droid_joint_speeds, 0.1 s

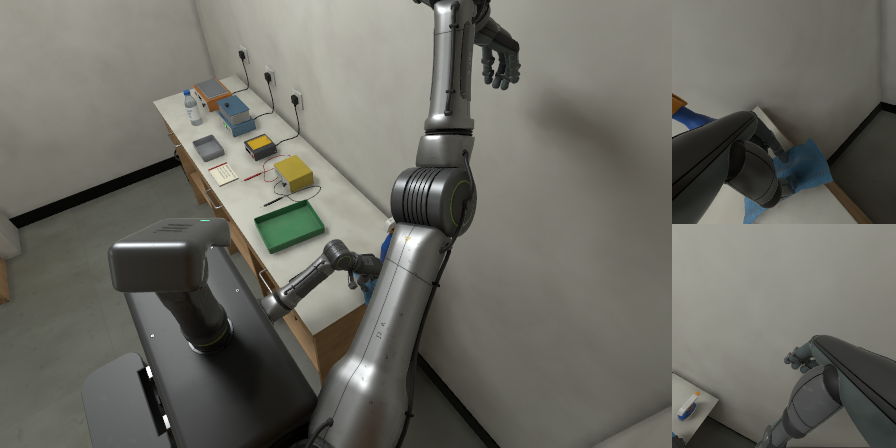R joints 120 -1 35 11 -113 33, 699 121 1627, 0 0 -100, 100 0 0, 114, tips 18 -13 147, 25 124 148, 5 125 149, -15 125 145, -33 123 122. L joints 7 3 109 11 -79 -11, 570 230 868, 0 0 -100, -97 25 0, 10, tips 17 -35 147, 19 -75 148, 7 -51 86, -12 -48 77, -26 -47 70. Torso joints 878. Camera 76 -340 2038, 35 57 -74, 83 -56 -3

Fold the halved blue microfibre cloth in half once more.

[0.00, 0.00, 0.00, 0.00, 0.00, 0.00, 0.00, 0.000, 0.000, 0.000, 0.000, 0.000, 0.000, 0.000, 0.000, 0.000, 0.000, 0.000, 0.000, 0.000, 0.000, 0.000, 0.00, 0.00, 0.00, 0.00, 0.00, 0.00, 0.91, 0.000, 0.000, 0.000, 0.000, 0.000, 0.000, 0.000, 0.000, 0.000, 0.000, 0.000, 0.000, 0.000, 0.000, 0.000, 0.000]
